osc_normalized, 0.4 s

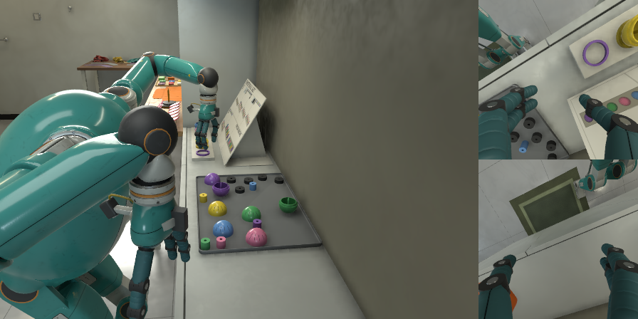R 250 -480 168, 0 0 -100, 36 93 0, 126, tips 0 -75 146, 12 74 147, -12 74 147. L 371 322 103, -1 0 -100, 55 84 0, 64, tips 0 41 146, 12 -40 147, -12 -40 147. Base. Camera 301 -908 543, 14 91 -38, 99 -14 2

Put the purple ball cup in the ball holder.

[0.000, 0.000, 0.000, 0.000, 0.000, 0.000, -1.00, 0.000, 0.000, 0.000, 0.000, 0.000, 0.000, 0.000, 0.000, 0.000, 0.068, -0.584, 0.004, 0.000, 0.000, 0.000, -0.01, 0.000, 0.000, 0.000, 0.000, 0.000, 0.000, 0.000, 0.000, 0.000, 0.000, 0.000, 0.000]
